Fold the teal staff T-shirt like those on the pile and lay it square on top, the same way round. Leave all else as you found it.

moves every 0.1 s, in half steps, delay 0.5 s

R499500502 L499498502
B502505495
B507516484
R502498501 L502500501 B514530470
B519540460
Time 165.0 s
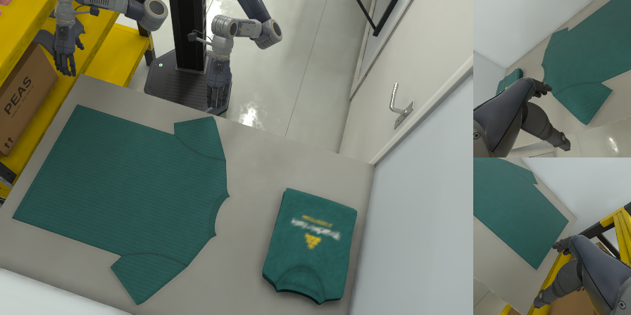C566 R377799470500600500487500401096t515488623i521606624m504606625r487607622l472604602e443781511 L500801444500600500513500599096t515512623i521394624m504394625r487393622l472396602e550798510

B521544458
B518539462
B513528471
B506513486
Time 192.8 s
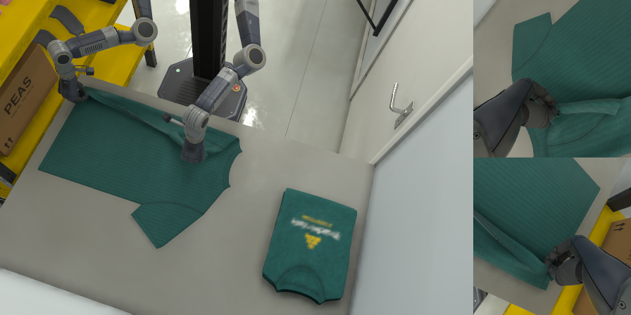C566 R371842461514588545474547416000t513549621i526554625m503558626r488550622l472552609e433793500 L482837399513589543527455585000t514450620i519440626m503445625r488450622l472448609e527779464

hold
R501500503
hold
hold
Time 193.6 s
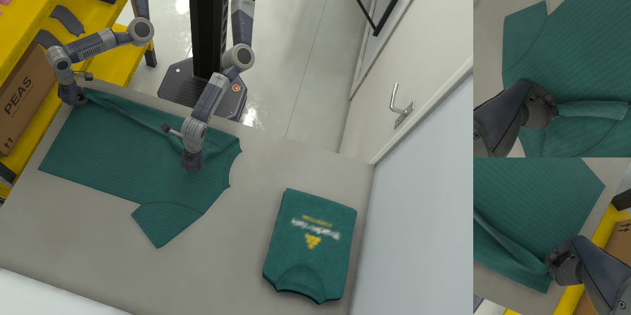C566 R371844460515587547474550417000t513549621i526554625m503558626r488550622l472552609e431792500 L481845397514588545527453584000t514450620i519440626m503445625r488450622l472448609e521779464

R497500492
R496500489 L499498502
R496500489t506524486
R497498492t504512493i494490495m501494496r499506500l499506501 L500496500t504489494i501515494m501502498r499493501l499494501
R498496495t502488502i495507500m501508499r499516501l498515502 L500494500t502513502i502498498m501489500r499482501l498484501
R499494497t502470504i497519500m501515499r499526501l500522501 L498492499t501530504i501486499m501485500r500479501l500478500
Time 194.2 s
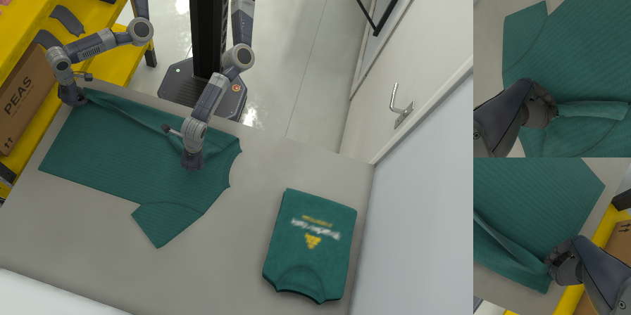C566 R370845458515587547474550417000t513549621i526554625m503558626r488550622l472552609e430792500 L482845397514588545526453584000t514450620i519440626m503445625r488450622l472448609e521779464

R499494497t504467504i499519500m501514499r501518500e494488495 L499494497t500534504i500483499m501485500r501480499
R499496497i499516500m501512500r501508498l501508499 L499494497t499523502i500486500m500488500r501489499
R500496496t500492500i499507500m500505500r501504499l501507499 L500494500t500508500i500495500l501494499
R500496496t500499500 L500494500t500501500
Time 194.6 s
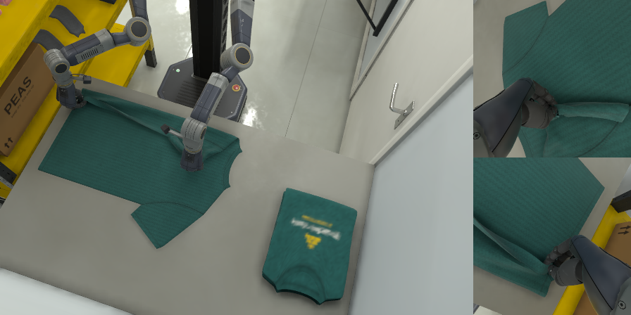C566 R370844456515587547474550417000t511548620i523556625m503561626r487556622l471558610e428791499 L481844396514588545527453584000t515452620i521439626m504442625r487443623l471441610e519778464

R499494497r500503500 L500494500i500501500
R497494497t500501500 L499494502
R497494497 L500494504
R499494497
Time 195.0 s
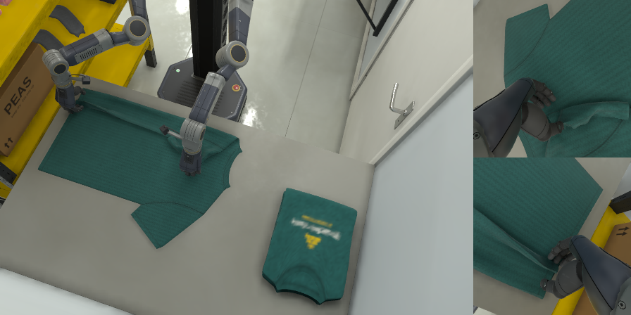C566 R369844455515587547474550417045t515516624i521577625m504576625r488575622l472577610e428789499 L481843395514588545527453584045t515484624i521423625m504424625r488424622l472423609e515775464

R501496498
R501496498 L504498506
hold
hold
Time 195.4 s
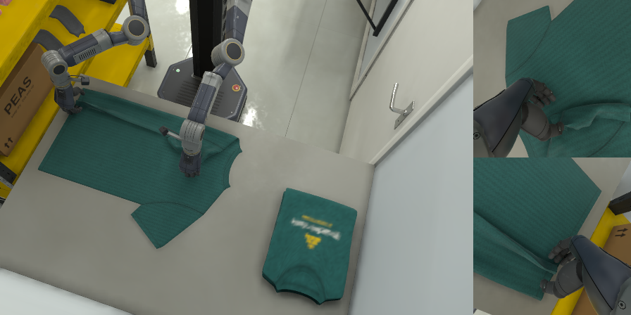C566 R369843454515587547474550417044t515517624i521577625m504576625r488577622l473579609e426788498 L480842394514588545527453584045t515483624i521424625m504424625r488423622l472421609e511773464

hold
hold
hold
R501496503493500501500t500492500i500508500m500509500r500508500l500508500 L503490503493500501500t500508500i500491500m500491500r500491500l500491500
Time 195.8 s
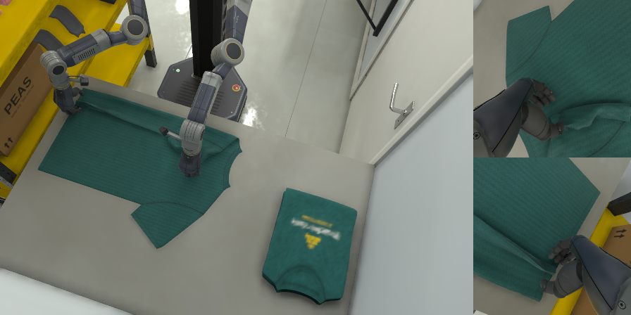C566 R369842453515587547474550417044t515517624i521577625m504576625r488577622l473579609e426788498 L480842394514588545527453584045t515483624i521424625m504424625r488423622l472421609e511773464

R502494505485500504500t500490500i500510500m500510500r500510500l500510500 L500482509485500504500t500516500i500484500m500484500r500485500l500485498
R503492508479500508500 L502478514480498506500t500514500r500486500e595538503
R503490508476498509500i500503500 L500476515476500509500e583526506
R500488509473500508500 L497478516474500510500
R499490508470500509500 L497480516472500509500
R500492509469500510500e537518516 L496486518470500509500
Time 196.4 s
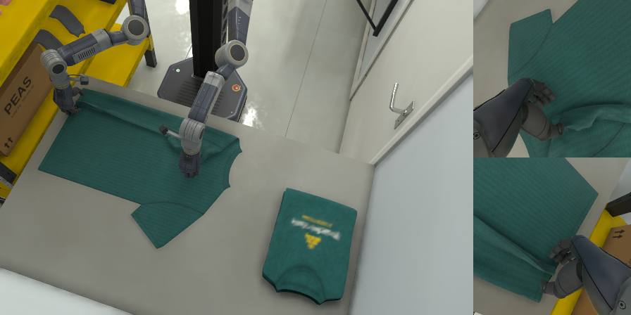C566 R369842453514589542473545415057t515511624i521583625m504583625r487584622l472587610e429789499 L480841394513591539527458587061t515491624i521415625m504415625r488415622l472412609e521778464

R500490509469500510500e536518518 L496490518469500510500
R500490509467500510500e530522520 L499494522471500511500
R500490509469500510500e528522521 L499496526472500509500
R500492509472500509500 L499498526473502508500
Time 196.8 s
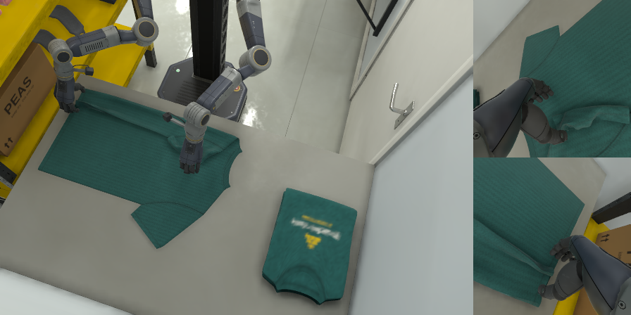C566 R369840454507597523471524407064t515507624i521586625m504586625r487587622l472589609e437794502 L480837396507598520528479593076t515499624i521408625m504408625r488408622l472406607e539784467

R500494509474500508500 L498500525475502506500
R499494506478500505500 L498500523480500506500
R500496504482500505500 L500500520484500506500
R498506504490500502500 L501510513
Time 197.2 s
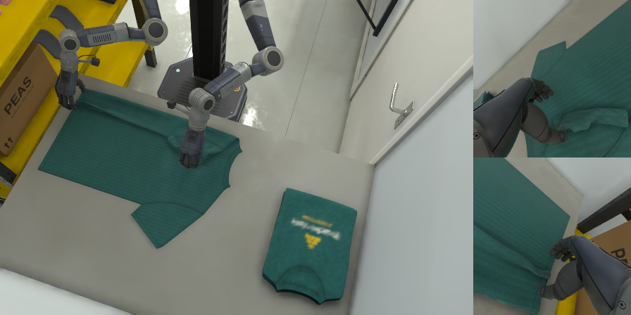C566 R368838454498600496471496405064t515507624i521586625m504586625r487587622l472589609e444798506 L479835400499600494529506595076t515499624i521408625m504408625r488407622l472406607e551792474

R497516501 L499520508497500501500
R496522498500500500500 L498528505
R496524500 L500532504
R497522501e497502501 L500530504e498508505
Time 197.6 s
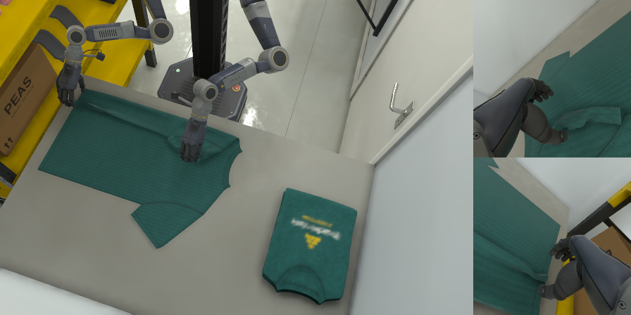C566 R368837455494598482471481406064t515507624i521586625m504586625r487587622l472589609e448803511 L479835403494598481529520594076t515499624i521408625m504408625r488407622l472406607e556800481

R498518499 L500524504e497504501
R498510495 L499514497
R497504492 L497502488
R495500487 L494498480
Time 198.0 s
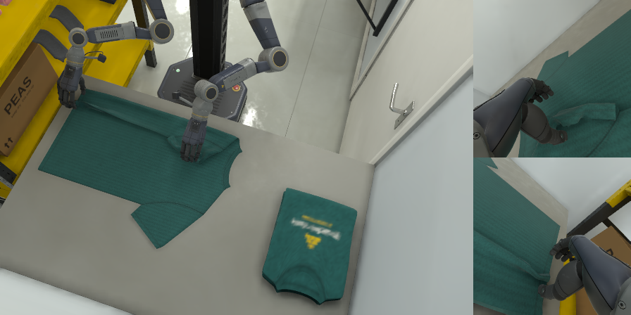C566 R368841454494598481471480406064t515507624i521586625m504586625r487587622l472589609e448805512 L479841404494598480529521593076t515499624i521408625m504408625r488407622l472406607e555803484

R494500484 L493498477
R495502482 L494498473
R493502482 L493498471
R494500480 L494498469
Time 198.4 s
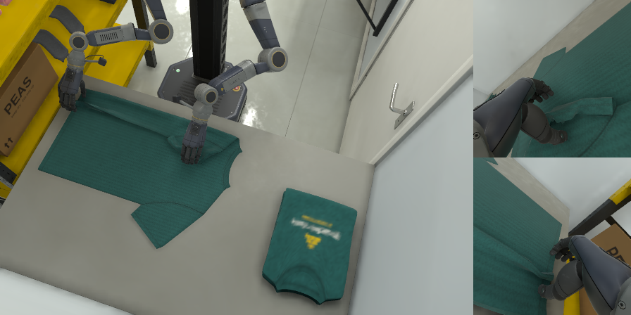C566 R367844453494598481471480406064t515507624i521586625m504586625r487587622l472589609e447805512 L478845403494598480529521593076t515499624i521408625m504408625r488407622l472406607e555803483

R495500478 L492498468
R492502479 L491498465
R490502478 L491498465e475478478
R493500477 L491498465e475478478
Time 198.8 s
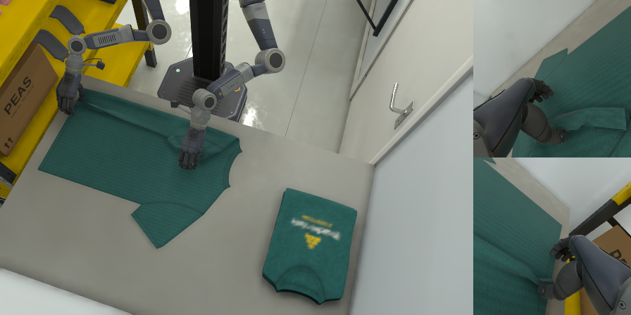C566 R366845449494598481471480406064t515507624i521586625m504586625r487587622l472589609e445804510 L477845397494598480529521593076t515499624i521408625m504408625r488407622l472406607e551801480

R493500477 L492498468e471482481
R494502480 L494498469e472484483
R493502482 L493498471
R495500482 L494498473
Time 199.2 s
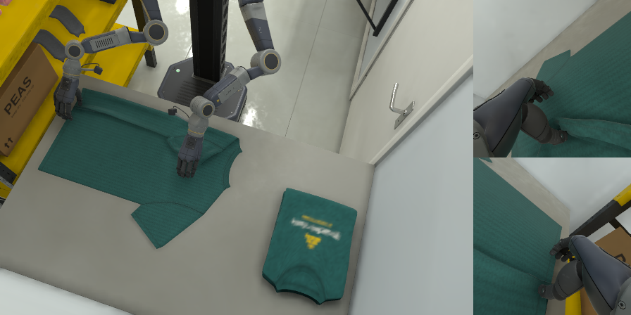C566 R364845442494598481471480406064t515507624i521586625m504586625r487587622l472589609e442802508 L475845388494598480529521593076t515499624i521408625m504408625r488407622l472406607e546797475

R496500485 L494498475
R495500487 L496498481
R496500489 L496498485
Re494490493
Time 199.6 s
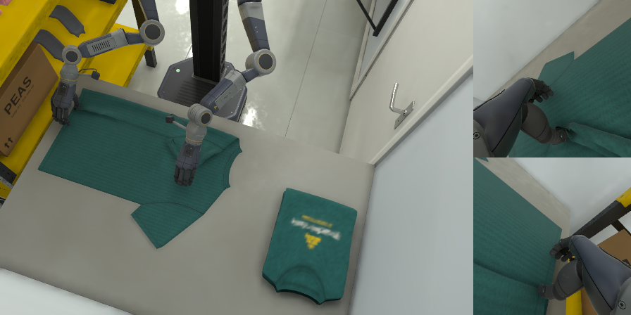C566 R362846438494598481471480406064t515507624i521586625m504586625r487587622l472589609e439801507 L474845381494598480529521593076t515499624i521408625m504408625r488407622l472406607e541793471

R500498500
L501498503
L501498503
Rt500505500i500496500m500496500r500496500l500498500 L499496502t500495500i500505500m500504500r500503500l500509502
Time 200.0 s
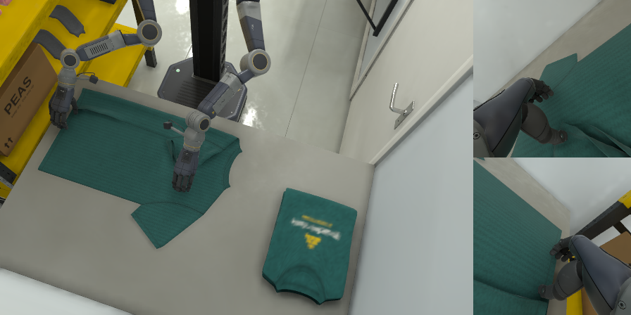C566 R361846434494598481471480406064t515507624i521586625m504586625r487587622l472589609e437799505 L472845376494598480529521593076t515499624i521408625m504408625r488407622l472406607e536791469

R501488503503500499500t500512500i500488500m500488500r500488500l500490500 L498486504503500499500t500487500i500513500m500512500r500511500l500511502
R500476504505500498500t500510500i500496500m500498500r500494500l500494500 L500474504507500499500t500487500i500513500m500512500l500509501
R499468506510500498500t500501500i500498500m500498500l500500499 L499466508510500498500t500494500i500506500
R500466509512500497500t500503500i500496500m500496500r500497500l500497500 L497464512511500496500t500491500i500504500m500502500r500506500l500504500
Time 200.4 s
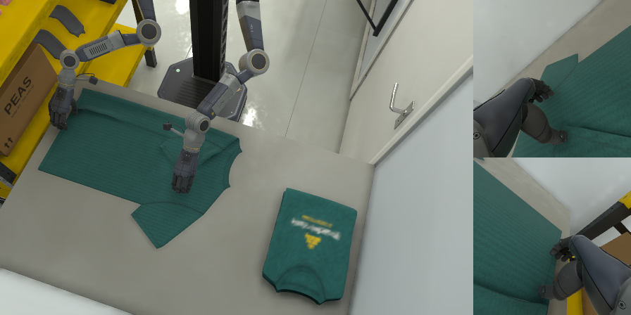C566 R361846434494598481471480406064t515507624i521586625m504586625r487587622l472589609e437798505 L472845376494598480529521593076t515499624i521408625m504408625r488407622l472406607e536791469

R503466512513500495500t500511498i500492499m500495499l500495500 L493464515511500494500t500499500i500503500m500503500r500503500l500504500
R505470518513500495500t500502500i500497500m500497500r500497500l500497500 L491468520513500495500t500497500m500504500r500504500
R505474522511500496500t500507499i500495499m500497499r500498500l500498500 L487472525512500497500t501489498i500507499m500504499
R508478527511500496500t500496501i500501501m500499501r500499500 L485476528512500497500t500499500i500501500m500501500
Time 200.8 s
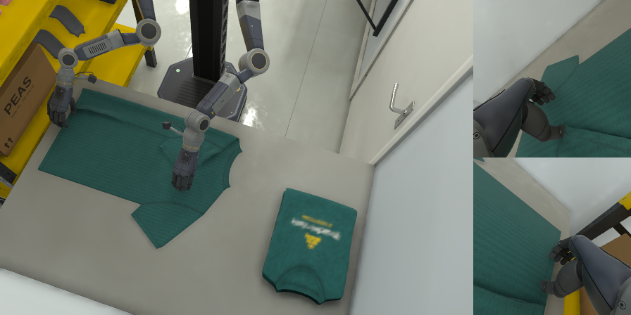C566 R361841435495599486471485405049t515516624i521579625m504580625r487579622l473583609e437796503 L472840377495599485529515594051t515487624i521421625m504420625r488418622l472418609e536788468

R508484527511500496500i500501500m500499500 L484482530510500498500
R506488525508500497500e502490495 L486488527508500497500e492486494
R504492515t500499500 L493494516
R502496505502500501500 Li500499500
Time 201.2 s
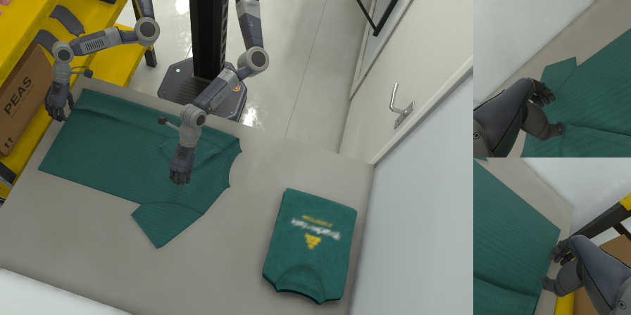C566 R363835439498600495470495405035t515523624i521572625m504574625r488575622l472578609e437792501 L470834381498600495529506595038t516478624i521427625m504424625r488423622l472421609e534784466

hold
R499500502
hold
B504501500
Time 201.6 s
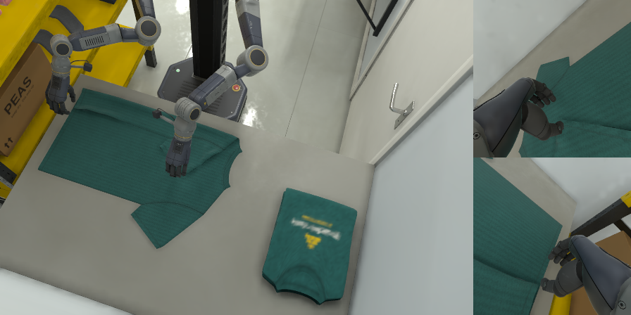C566 R364833443500600500470500404040t515519624i521574625m504574625r488575622l472577609e438791500 L467831385500600499529501596043t515482624i521424625m504423625r488423622l472421609e533782465

B512503500
L500500500 B521506500
B529509499
B536511499
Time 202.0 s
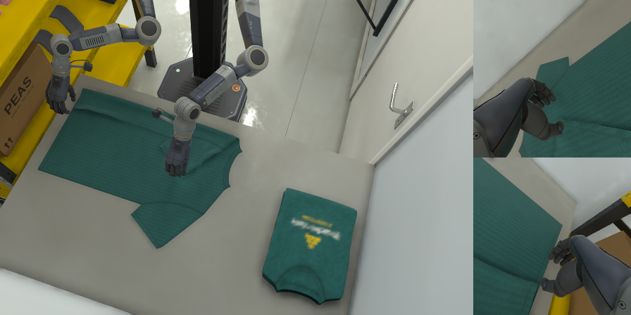C566 R364833443500600500470500404040t515520624i521574625m504574625r488575622l472577609e438791500 L468832385500600499529501596044t515483624i521424625m504423625r488423622l472421609e533782465

B541512499
B545513499
B549514499
B550514499
